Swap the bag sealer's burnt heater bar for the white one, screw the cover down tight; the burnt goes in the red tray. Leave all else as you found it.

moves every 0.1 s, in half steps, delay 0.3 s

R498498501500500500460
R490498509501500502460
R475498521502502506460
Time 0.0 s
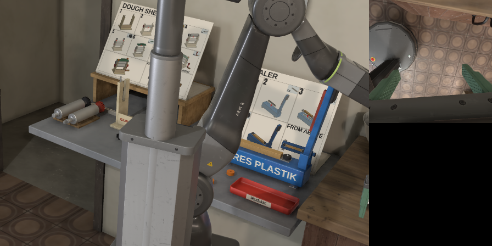C526 R627674495500600501595500469110e549567513

R455498539503504510500
R435498559506506515460
R422498573507510519460
R418498578507512519476
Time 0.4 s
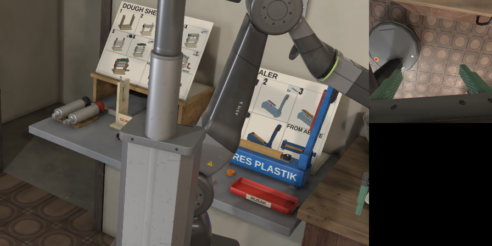C526 R622673499496600502595505468080e546566514

R418496578509512518500
R418496580510514520500
R417496583510514520500
R417496583512514520500
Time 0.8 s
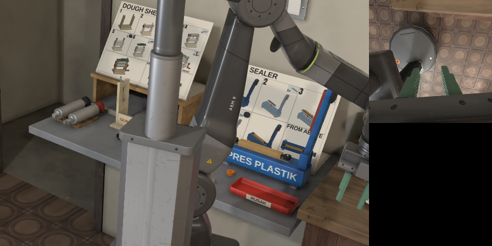C526 R604673515483598508590519461038e537564517

R416496581512514520500
R418496578512512520500
R422496573513510517500
R429498567512510515500
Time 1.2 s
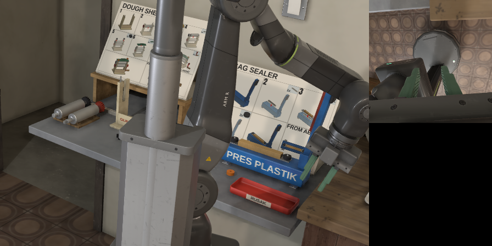C526 R586673533470594517582534454038e528563517

R444500554510508514500
R461498540507504511500
R476496527504502507500
R488498516
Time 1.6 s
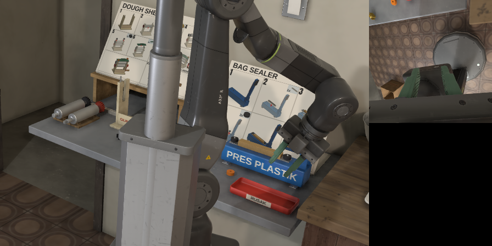C526 R573672546462589526575546451038e523562517

R494500508502500501500
hold
hold
hold
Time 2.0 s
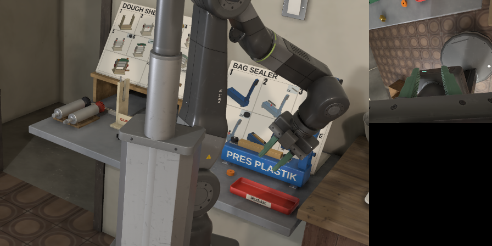C526 R568672551459587528572550452038e522562517

B501503500
B504510500
B509521500
B513531500
B517540499
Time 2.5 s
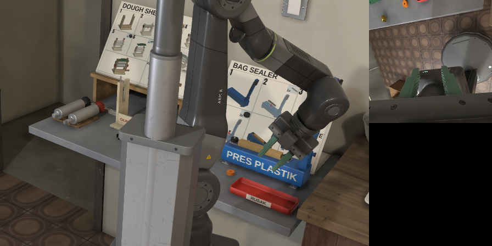C526 R568672551458586529572551452038e520562518

B519547499
B522553499
B524558500
B525560500
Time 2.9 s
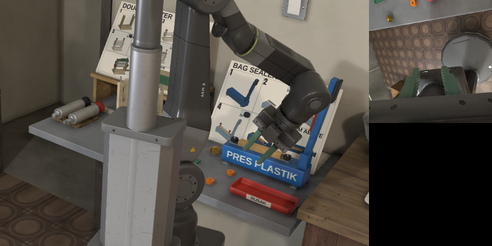C526 R555672562459586529572550452038e506562529

B525560499
B524559499
B523556499
B521550500
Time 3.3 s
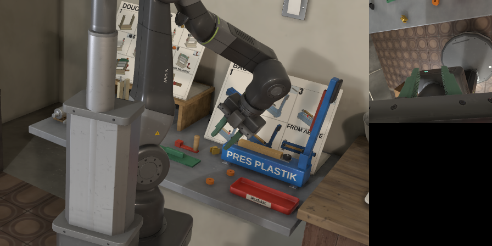C526 R537672577459586529572550452038e491562543

B518544500
B514536500
R501498498 B511527499
B507516499
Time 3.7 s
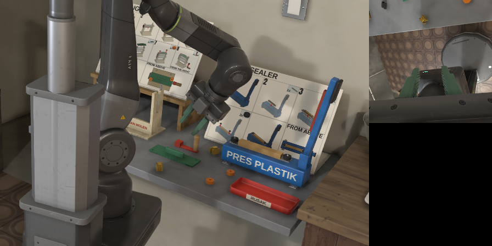C526 R515672597459586529572550452038e467562564

B503507500
hold
hold
hold
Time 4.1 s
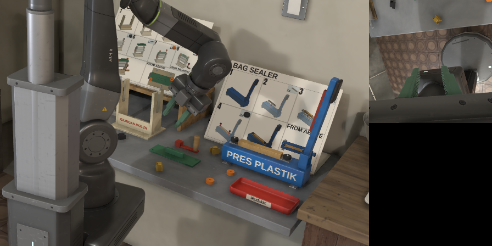C526 R507672604459587529572550451038e461562569

hold
R512506513497506497500
R526512528494516491500
R543518544489528489500
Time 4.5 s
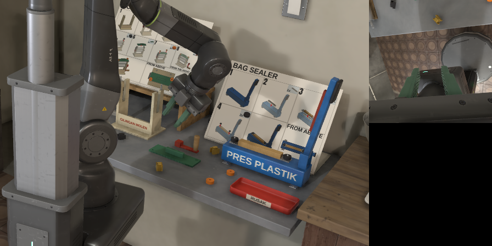C526 R507672603459586529572550452038e460562570

R557522557486540485500
R563524564483550484500
R560522562483556484500
R555522558482558488500
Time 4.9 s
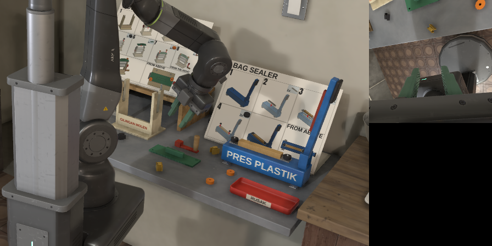C526 R513674609467590529568544441038e463562571

R552522554483558490500
R551522552481556493500
R548522549482556495500
R548522549482558496500
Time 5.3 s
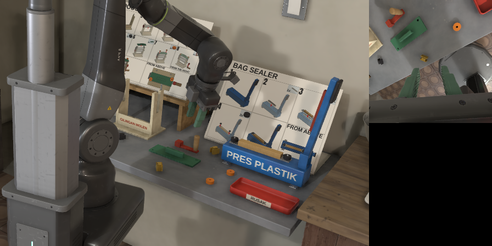C526 R526679622487596525542528414038e468563577

R546520548481558499500
R544518548482556501500
R545516550484556502500
R547518552488556503500
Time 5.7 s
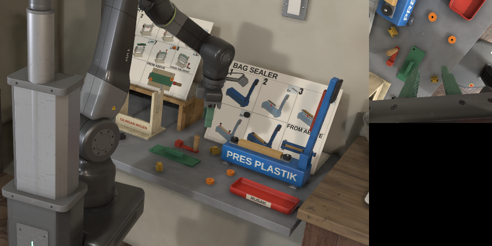C526 R538685635500599512496512401038e479568592

R550524555494556502500
R552528561498556501500
R552530563500552500500
R546534554502540499500
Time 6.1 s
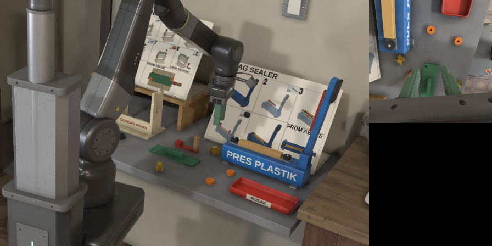C526 R547689644500600501460501408038e487573602

R538540541501528498500
R524536527501514498500
R512530515
R503518505
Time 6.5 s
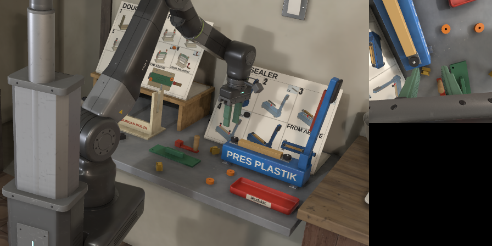C526 R559696658500600499429499430038e497583614

R500510500500500500500
hold
hold
hold
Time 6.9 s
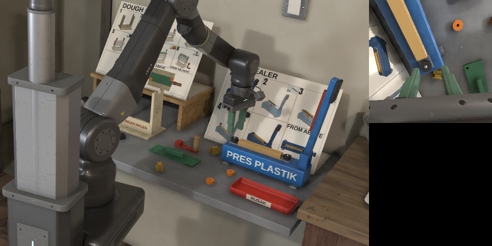C526 R563703662500600500425500434038e502588619

hold
hold
R495498497
hold
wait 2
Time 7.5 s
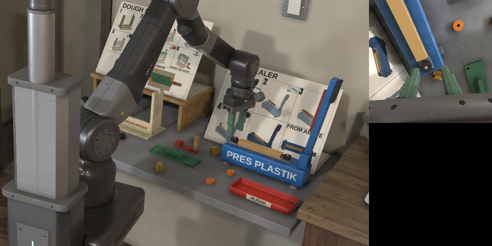C526 R563703662500600499425500434038e502588620

R502506506
R505518511500502500500
R506530513
R505532509
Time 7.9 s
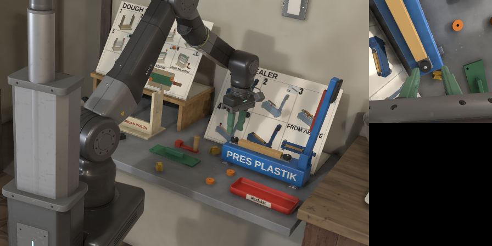C526 R563704662500600499425500434038e502589620

R501528504
R500518500
R498512499
R498506499
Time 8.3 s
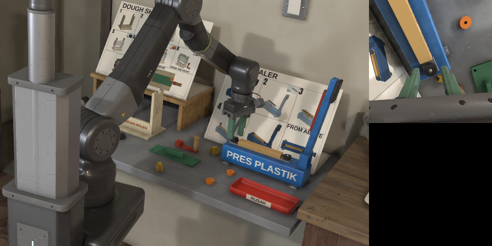C526 R564711664500600499424499435038e505593624

hold
hold
R498498499502502499475
R498500499
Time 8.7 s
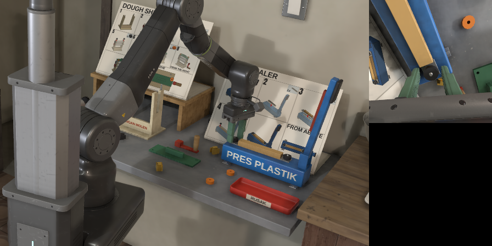C526 R564713664500600499424500435038e506594624

R498500499500500500500
hold
R498498501
hold
hold
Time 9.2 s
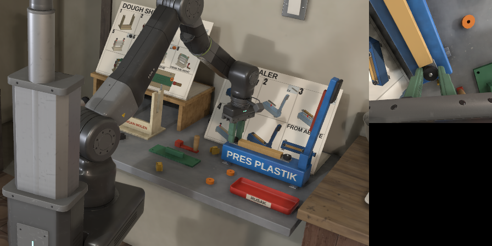C526 R564713664500600500424500436024e506594624

hold
R498498501500468500500
R498498501500434500500
R498498501500422500500
R498498501500422500500
R498498501499422498500
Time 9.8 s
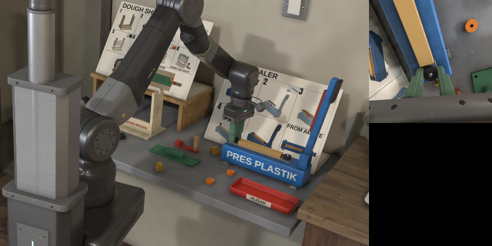C526 R564713664500600500441500419023e506594624

R498498501499426498515
R498498501500452500509
R498498501500480500500
R498498499500494500500
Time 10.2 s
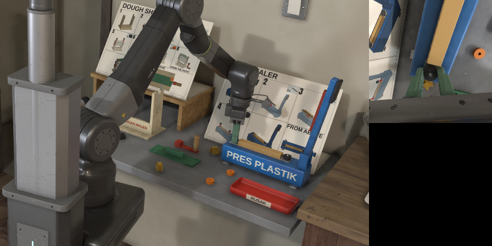C526 R564713665501600500495500400023e506594624

R498498494500506500500
R499498496500542500500
R499498498500580500500
R498498499500598500500
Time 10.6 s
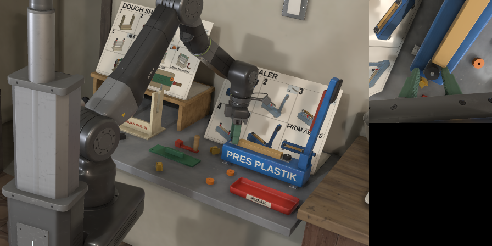C526 R564713665500600501503501400035e506594624

R498498499500602500500
R498498499500602500500
R498498499500596500481
R498498499500562500500
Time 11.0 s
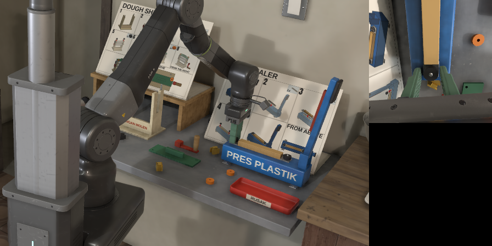C526 R564713664500600500438500421032e506594624

R498498499500524500500
R498498499500506500500
R498498499500494500500
R498498499500456500500
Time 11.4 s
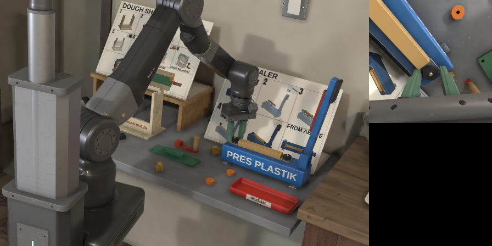C526 R564713664500600500409500458033e506594624

R498498499499418498500
R498498499499402498500
R498498499500400500500
R498498499500398500500
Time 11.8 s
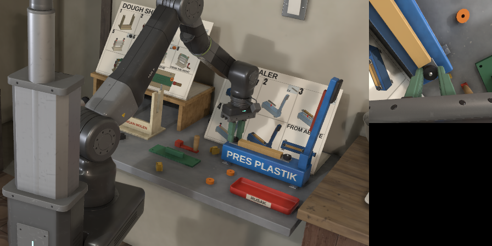C526 R564713664500600500420500439025e506594624

R498498501500404500515
R498498501500438500507
R498498501500476500500
R498498501500494500500
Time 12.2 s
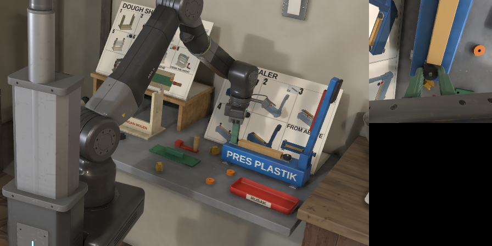C526 R564713665501600500493500400025e506594624

R498498501500506500500
R498498499500544500500
R498498499500582500500
R498498499500598500500
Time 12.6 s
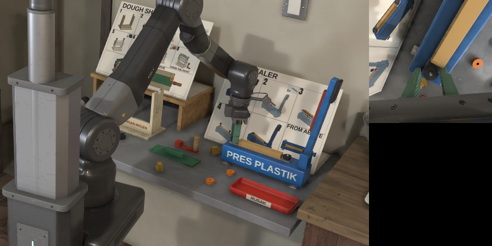C526 R564713665501600500502500400032e506594624

R499498498500602500500
R499498496500602500500
R498498499500594500481
R498498499500560500500
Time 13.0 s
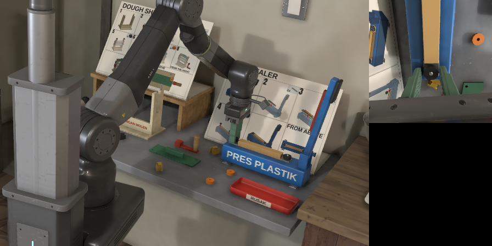C526 R564713665500600499438500421032e506594624

R498498499499526498500
hold
R498498499502494499500
R498498499502456499500
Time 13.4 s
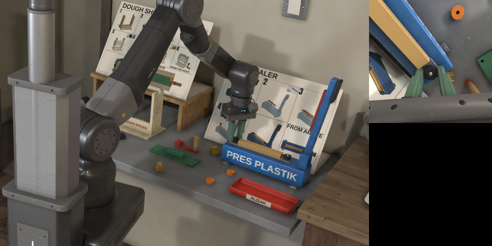C526 R564713664500600499409499458024e506594624

R498498499500418500500
R498498499500402500500
R498498501500400500500
R500498500502398499500
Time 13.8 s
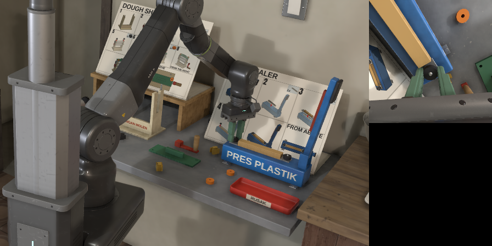C526 R564713664500600500426500432024e506594624

R500500500502404499514
R500500500502438499508
R500500500502476499500
R500500500500494500500
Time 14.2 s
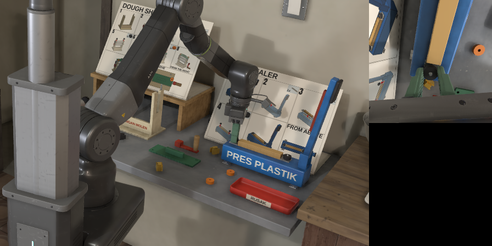C526 R564713665500600500493500400024e506594624

R499500498500506500500
R499498496502544499500
R499498496500582500500
R498498499500598500500
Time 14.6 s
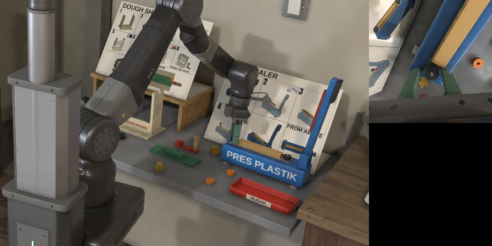C526 R564713665500600500502500400032e506594625

R498498501500602500500
R498498499500602500500
R498498499499594498481
R498498499499562498500
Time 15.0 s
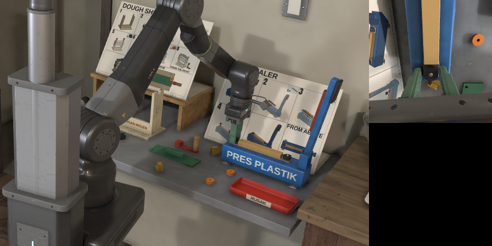C526 R564713665500600500438500421032e506594624

R498498499500526500500
hold
R498498501500494500500
R498498501500456500500
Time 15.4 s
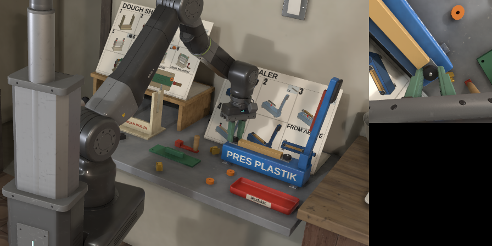C526 R564713664500600499409500458025e506594624

R498498499502418499500
R498498499500402500500
R498498499500398500500
R498498499500398500500
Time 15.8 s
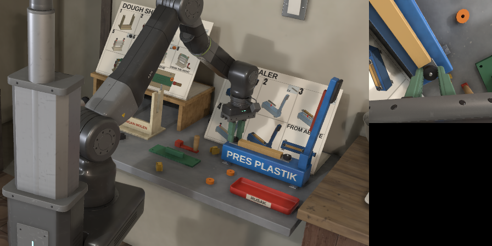C526 R564713664500600499420500440024e506594624

R498498499500406500514
R498498499500438500508
R498498499500474500500
hold
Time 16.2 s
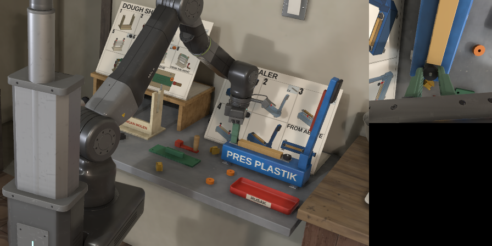C526 R564713665501600500492500400024e506594624

hold
hold
hold
hold
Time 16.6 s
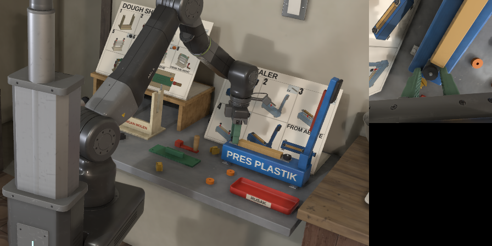C526 R564713665500600500504500400032e506594624

R499498498500542500500
R498498499500586500500
R498498501500600500500
R498498501500600500500
R498498499500602500500
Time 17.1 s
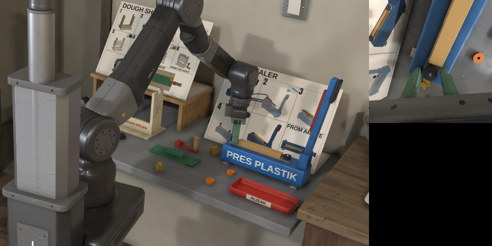C526 R564713664500600500472500404032e506594624

R498498499500596500481
R498498499500562500500
R500498500499524498500
R500498500499506498500
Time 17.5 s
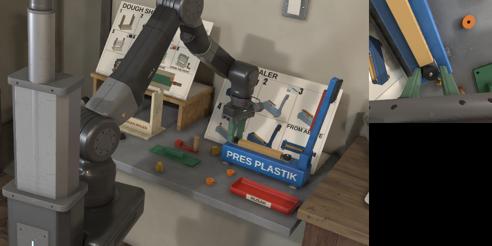C526 R564713664500600500419500442032e506594624

R500498500502494499500
R500498500502456499500
R500498500500418500500
R500498500499400498500
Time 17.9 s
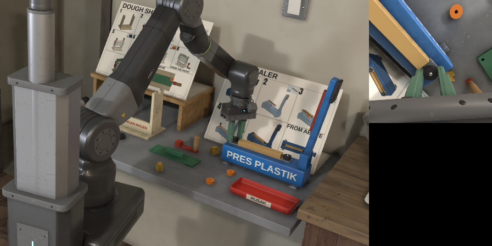C526 R564713664500600500409500457024e506594624

R500498500502396499500
R500498500502396499500
R500498500502404499514
R500498500502436499508
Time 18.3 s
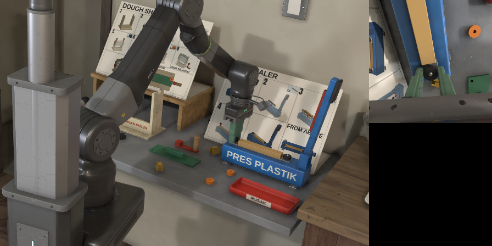C526 R564713664500600500457500410024e506594624

R500498500501472498500
hold
R500498500502504499500
R499498498500542500500
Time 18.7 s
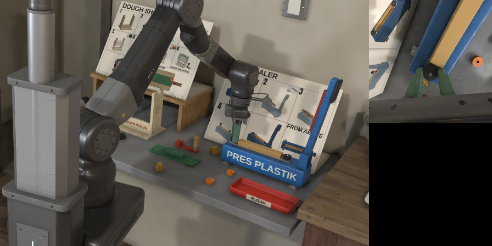C526 R564713665500600500503500400026e506594624

R499500498500580500500
R498500501500598500500
R496498499500602500500
R496498499500600500500
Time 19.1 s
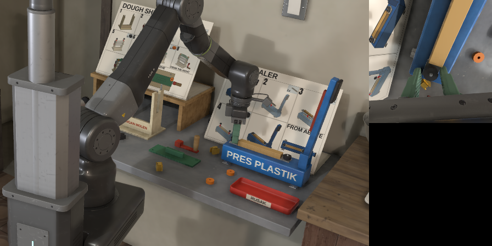C526 R564713665500600500481500402032e506594624

R498498499500594500481
R498498499499562498500
R498498499499526498500
hold
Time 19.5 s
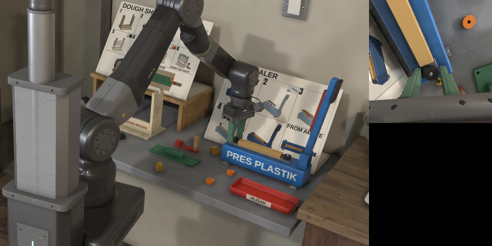C526 R564713665500600500414500449032e506594624

R500498500502494499500
R500496500502456499500
R500496500500418500500
R500496500500400500500
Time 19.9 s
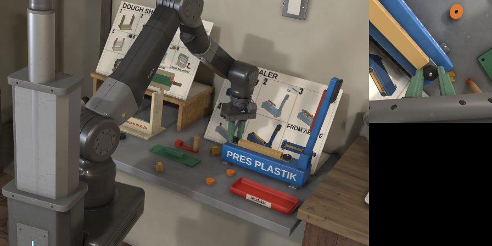C526 R564713664500600499409500459024e506594624

R500496500500398500500
R500498500500398500500
R498498501500404500514
R498498501500436500508
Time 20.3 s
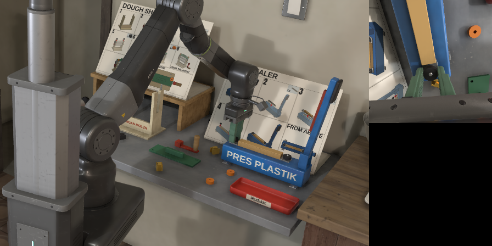C526 R564713664500600500448500414024e506594624

R498498501500472500500
hold
R498498499500504500500
R499498496500542500500
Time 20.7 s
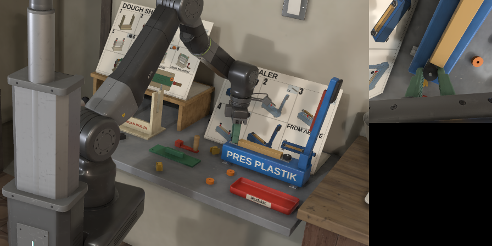C526 R564713665500600500502500400025e506594624

R497498497500582500500
R498498499500598500500
R498498499500600500500
R498498499500602500500
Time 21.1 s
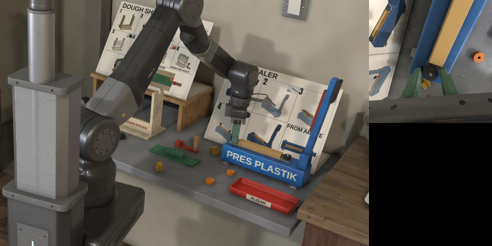C526 R564713665500600500481500402032e506594624

R498498499500596500481
R499498498499562498500
R499498498499524498500
R498498499500506500500
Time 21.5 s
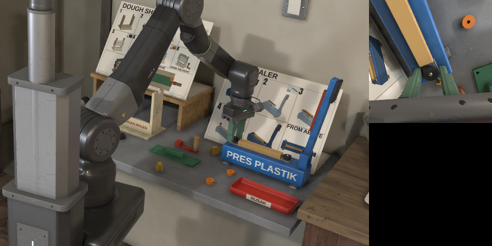C526 R564713664500600499419500442032e506594624

R498498499502494499500
R498498499502458499500
R498498501500418500500
R498498501500400500500
